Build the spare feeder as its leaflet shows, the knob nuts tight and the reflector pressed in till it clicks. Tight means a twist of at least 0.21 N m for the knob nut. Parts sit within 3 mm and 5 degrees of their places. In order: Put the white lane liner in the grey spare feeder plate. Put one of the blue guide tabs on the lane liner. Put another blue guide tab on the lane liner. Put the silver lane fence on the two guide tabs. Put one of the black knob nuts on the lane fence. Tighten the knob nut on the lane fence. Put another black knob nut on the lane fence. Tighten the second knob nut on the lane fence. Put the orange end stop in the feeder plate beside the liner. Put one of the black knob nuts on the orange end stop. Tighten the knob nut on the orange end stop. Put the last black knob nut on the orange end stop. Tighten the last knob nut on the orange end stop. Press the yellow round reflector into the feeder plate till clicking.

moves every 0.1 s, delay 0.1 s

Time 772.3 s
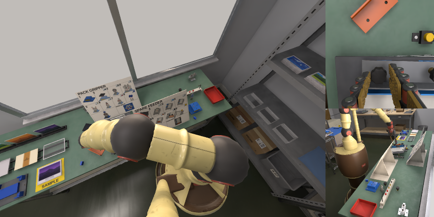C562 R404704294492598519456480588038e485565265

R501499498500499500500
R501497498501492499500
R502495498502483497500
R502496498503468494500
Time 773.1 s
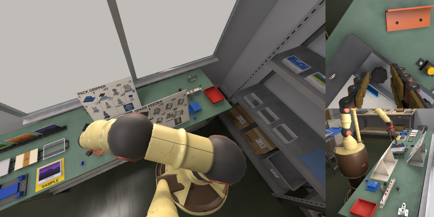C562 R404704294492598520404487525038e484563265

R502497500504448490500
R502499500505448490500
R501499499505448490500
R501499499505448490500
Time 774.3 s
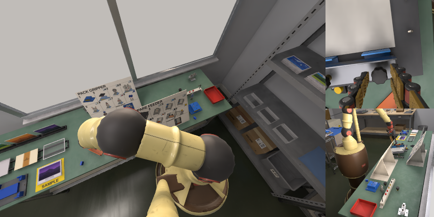C562 R404704294491598519547521414038e480559266

R501498499505448490500
R501498499505448490500
R502498500505448490500
R502499499504448490500
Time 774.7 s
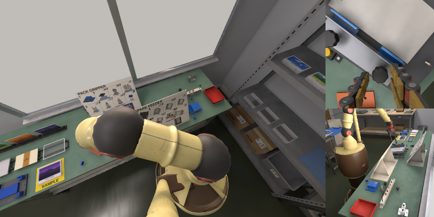C562 R405704294491598519595513473038e479558266

R501498499504448490500
R501499499505448490500
R501499499505450491500
R502500499503461493500
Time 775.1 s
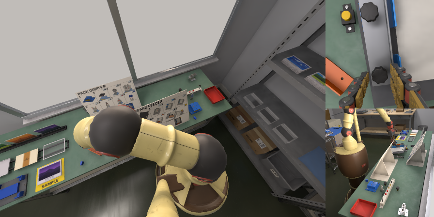C562 R404704294492598518589499547038e477557266

R501500500502475495500
R501500500501488497500
hold
hold
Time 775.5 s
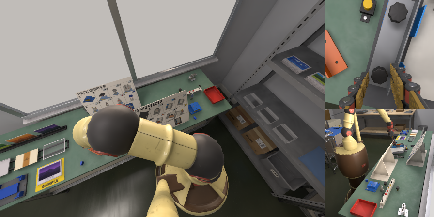C562 R405705294492598518575494566038e477557267

R501498499500500501479
hold
hold
hold
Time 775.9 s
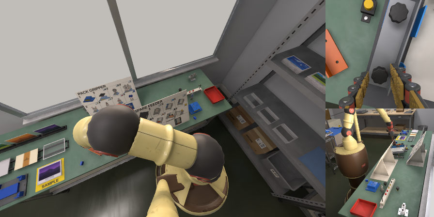C562 R404705294492598518575494566038e477557267

hold
hold
hold
hold
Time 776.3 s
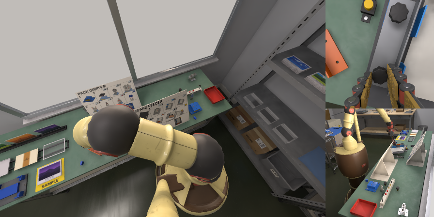C562 R404705294492598518575494566026e477557267

R501498499500503500500
R501498499499514502500
R501498499498527505500
R501498499497540508500
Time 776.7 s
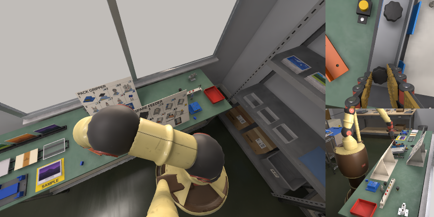C562 R404705294492598518590500543026e477557267

R501498499496548509500
R501498499496552510500
R501498499496553510500
R501498499495553510500
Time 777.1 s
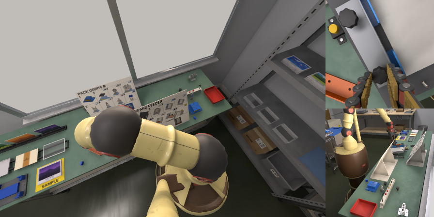C562 R404705294491598519597513479026e478558266

R501498499495553510500
R501498499495553510500
R501498499495553510500
R501498499495553510500
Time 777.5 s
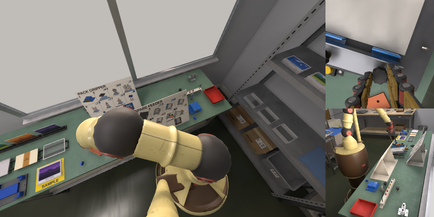C562 R404705294491598519552521417026e479559266

R502498499495553510500
R502498498495553510500
R502498498495553510500
R502498498495553510500
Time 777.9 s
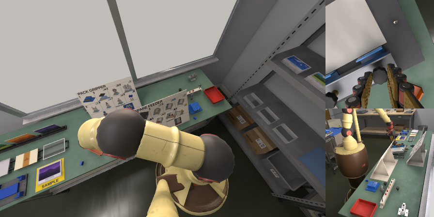C562 R404705294491598520476517404026e480560266

R502498498495553510500
R502498498495553510500
R502498498495553511500
R502498499495553511500
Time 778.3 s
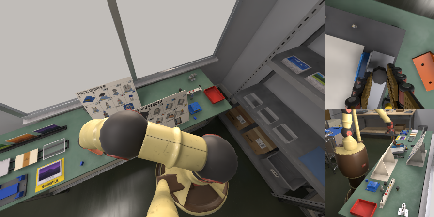C562 R404705294492598520410501457026e481561265

R502498499495553511500
R502498499495553511500
R501498499495553510500
R501498499496546509500
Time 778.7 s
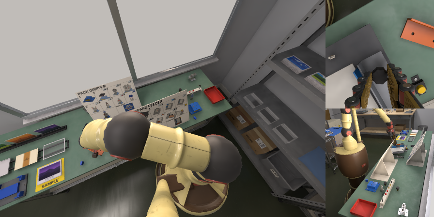C562 R404705294492598519403488522027e483563266

R501498500497538507500
R501499500498528506500
R501500500498521504500
R501500499498518504500
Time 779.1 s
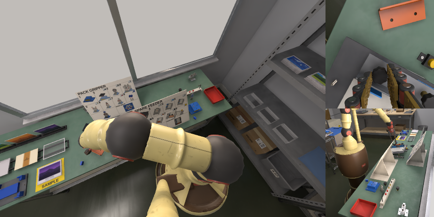C562 R404705294492598519422482560026e483563266

R501501499498517504500
R501501500499517503500
R501501500499517503500
R502501500499517503500
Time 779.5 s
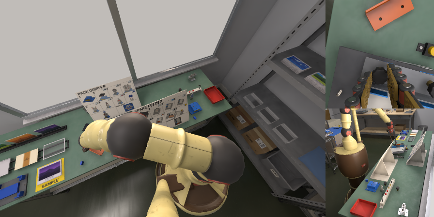C562 R404705294493598519440480577026e483564266

R502501500499517504500
R501501500499517504500
R501501500499516503500
R501501500499511502500
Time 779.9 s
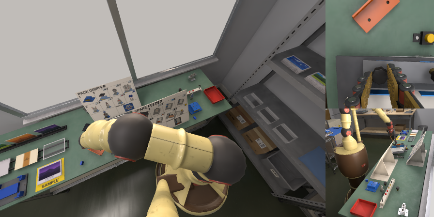C562 R404705294492598519460479589026e483565266

hold
R502501500
hold
R502501500500501500515
R502501500500501500509
hold
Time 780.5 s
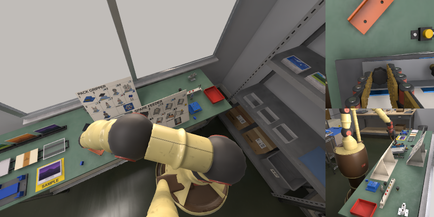C562 R404705294492598519464480591026e484565266

hold
hold
hold
R502498499500498500500
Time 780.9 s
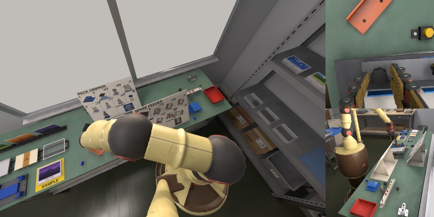C562 R404706294492598519464480591035e484565265

R501499499501492499500
R500499500502486497500
R500499499502482496500
R500499499501481496500
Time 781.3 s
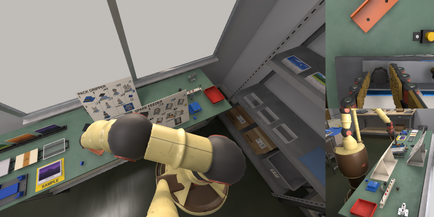C562 R404706294492598519451479585035e483565265

R501500500501481497500
R501500501502483497500
R502499500501489498500
hold
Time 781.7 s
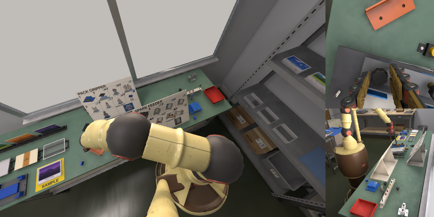C562 R404707295493598519430481569035e482565266

R501498499
R501498499500500500465
hold
hold
hold
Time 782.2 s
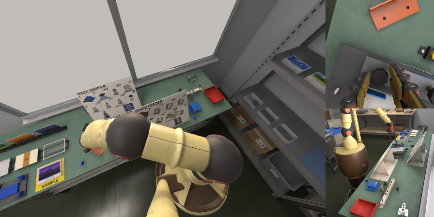C562 R404706294493598519429482568035e483564266

hold
hold
hold
hold
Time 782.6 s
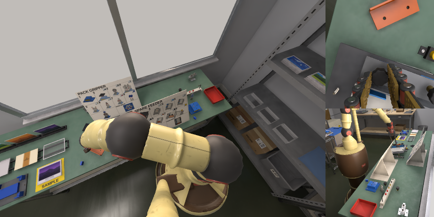C562 R404706294493598519429482568027e483565266

R501499500500502501500
R501499500500508502500
R501499500499515503500
R501499500499519504500
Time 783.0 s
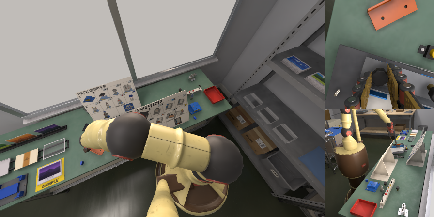C562 R404706295492598519439481577027e483565266

R501499500499521504500
R501499499499521504500
R501499499498519504500
R501499499499512503500
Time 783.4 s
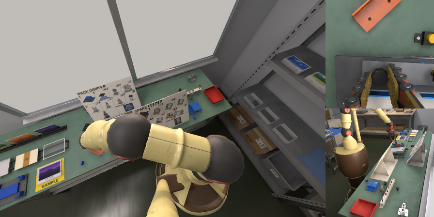C562 R404706294492598519459480589027e483565266

hold
hold
R502499500500502500514
R502499500500502500508
hold
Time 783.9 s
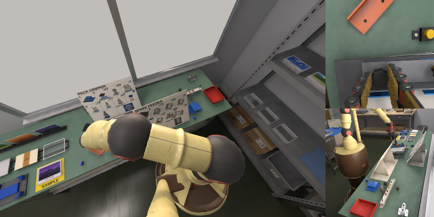C562 R404706294492598519463480591027e483565266

hold
hold
hold
hold
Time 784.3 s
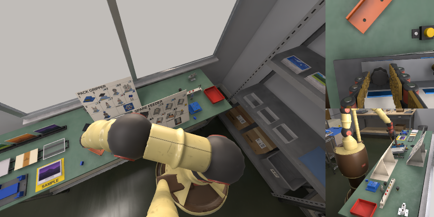C562 R404707294493598519464480591035e483565266

hold
hold
R502491498
R503484496500499500500
R502480495500496500500
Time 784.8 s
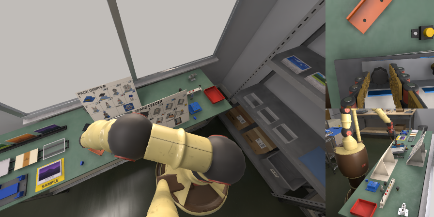C562 R405704294492598519464480591035e485563265

R502482495500492499500
R500484496500486498500
R497486496500482498500
R493489495500481498500
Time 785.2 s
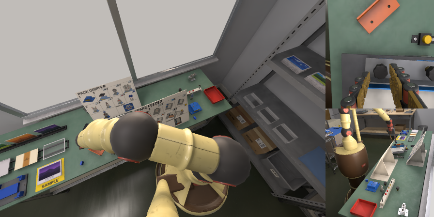C562 R404698292491598517447481583035e487560264

R490493494500481498500
R488497494500481498500
R488499494500480498500
R489501494500480498500
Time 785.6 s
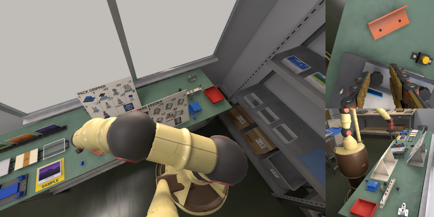C562 R399697290490598515425483564035e485560264

R488500494500481498500
R489500493500481498500
R489501493500481498500
R489501493500481499500
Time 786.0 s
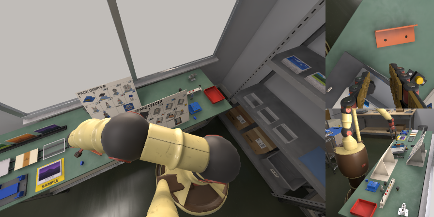C562 R394698288490599512410486541035e481562265

R488500493500481499500
R489500494500480498500
R489499494500480498500
R489499495500481498500
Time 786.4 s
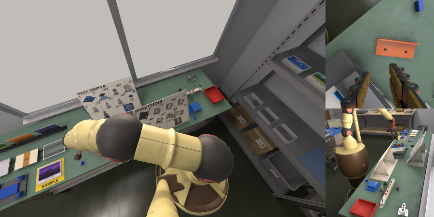C562 R389698285489599509402488513035e477564265

R488500494500481498494
R488501494500481498500
R487500494500481499489
R489501495500481499500
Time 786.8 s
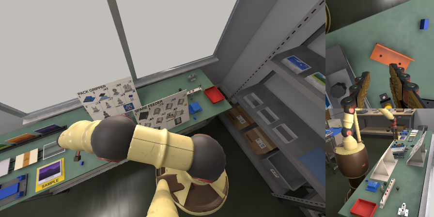C562 R383699283491599506401492485033e473567265

R490500495500481498500
R490500495500481498500
R489501494500480498500
R488502494500480498500
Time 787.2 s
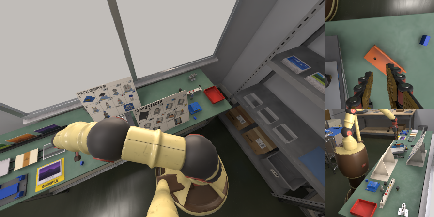C562 R378700281493600503410495458024e468571265

R489503495500481498500
R490505495500481499500
R492505495500481499500
R494507495500481498500
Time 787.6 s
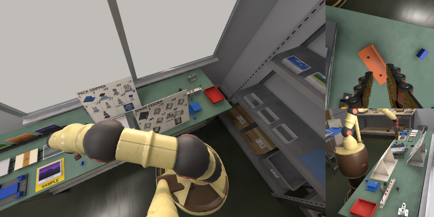C562 R373703280495600501425497434024e464575265

R495509496500481498500
R495510497500481498500
R497511499500481499500
R499510499500482499500
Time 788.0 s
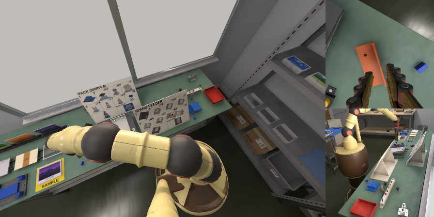C562 R371708279498600500446499416024e460581265

R501509500500485499500
R501511499501490499500
R501514499501494500500
R501514498500497500500
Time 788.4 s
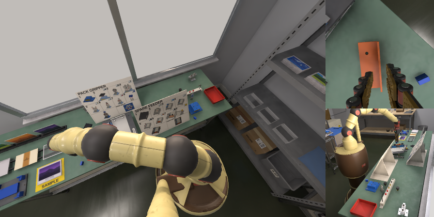C562 R371714279500600500462500408024e457585265

R501510499
R501505499
hold
hold
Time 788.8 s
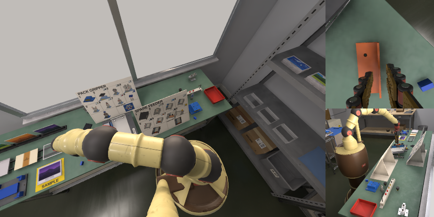C562 R371717278500600500462500408024e457587266

hold
R502501499
R502505499
R503509499
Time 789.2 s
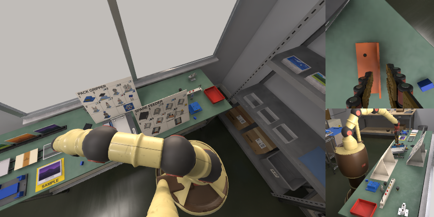C562 R371718278500600500462500408024e456588266

R503510499
R503510500
R502509500
R502507500
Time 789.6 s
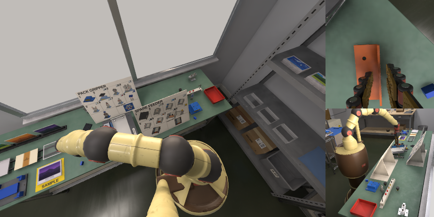C562 R372723279500600500462500408024e455591266

R501505500
hold
hold
R502498499500500500476
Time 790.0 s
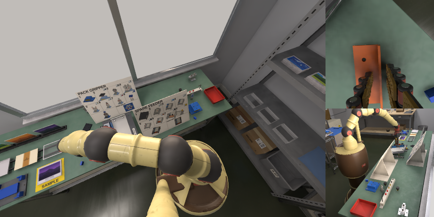C562 R372725279500600500462500408024e455592266

R502498499
hold
hold
hold
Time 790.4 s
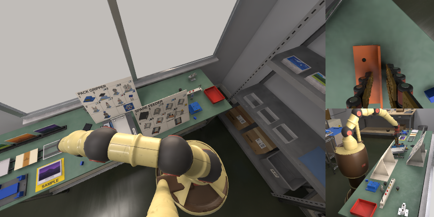C562 R372725279500600500462500408019e455592266

hold
hold
hold
hold
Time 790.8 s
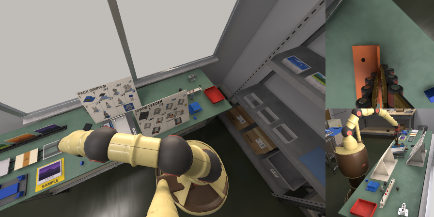C562 R372725279500600500462500408004e455592266

hold
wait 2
R501491499
R502483499
R501476499500503501500
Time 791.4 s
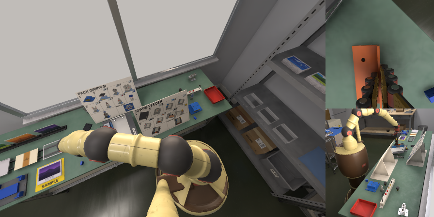C562 R372723279500600500462500408003e456590266

R502474500500506501500
R501474500500511501500
R501475500500516501500
R500476500500518501500
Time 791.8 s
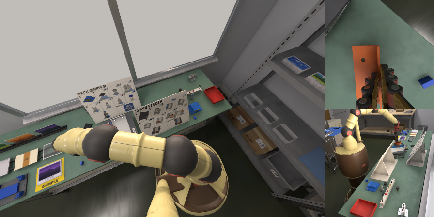C562 R372712279498600500448499415003e459583266

R501475500500519502500
R502474500500519502500
R505475499500519502500
R508476500500518502500
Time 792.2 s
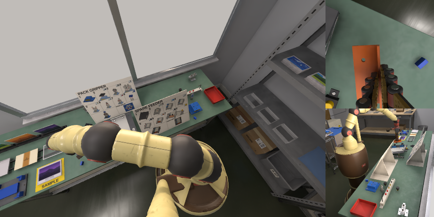C562 R372704279495600501429497430003e463576265

R511477501501518502500
R514480502500519502500
R517483502500519502500
R521487504500518501500
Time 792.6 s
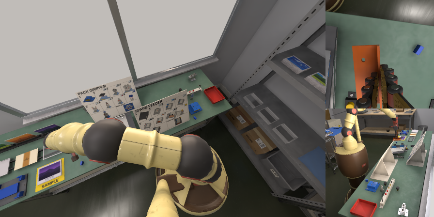C562 R376695280492600503413494452003e470567264

R524490504500518501500
R526494504500519502500
R525496504500519502500
R525498504500519501500
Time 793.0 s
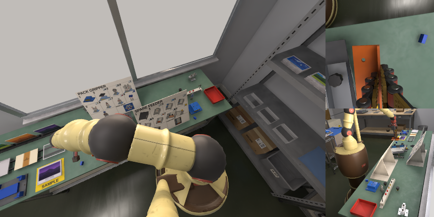C562 R387693282490599505402491481003e478561264

R524498504500518501500
R524499504501518502500
R524499505501519502500
R524498505500519502500
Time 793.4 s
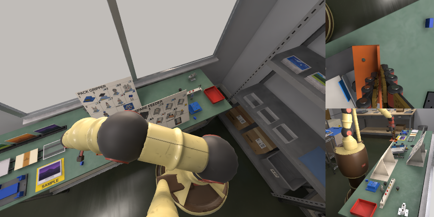C562 R397693284489599509401488508003e484557264

R523498505500518502500
R523498504500518502500
R523498504500519501500
R524498504500519501500
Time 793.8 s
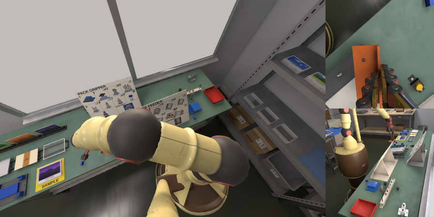C562 R405693286488599511406486531003e490554263

R525499504500519501500
R526499504500519502500
R526498504500518502500
R525499505500518502500
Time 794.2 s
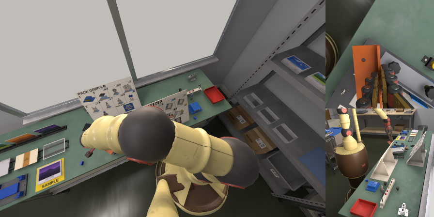C562 R415693288489599513419484556003e497551263

R522498505501519502500
R523499504501519501500
R525500504500518501500
R524504504500518502500
